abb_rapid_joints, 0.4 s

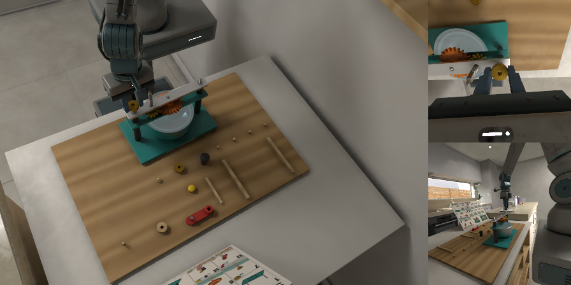R joints 25 15 -4 124 2 41 -33, 407 -186 207, 0 0 -100, 6 -100 0, 29. Torso joints 579. Base. Camera 927 -333 954, -38 33 -87, 50 86 11
MoveAbsJ [24.5,14.8,-4.1,123.8,1.6,41.5,-33.2], vmax, fine, tool0;
g_MoveTo 29.2;
Set_torso [579.4];
Set_base [0.0,0.0,0.0];

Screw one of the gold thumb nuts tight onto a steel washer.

MoveAbsJ [24.5,15.1,-4.1,124.1,1.7,40.9,-33.2], vmax, fine, tool0;
g_MoveTo 1.5;
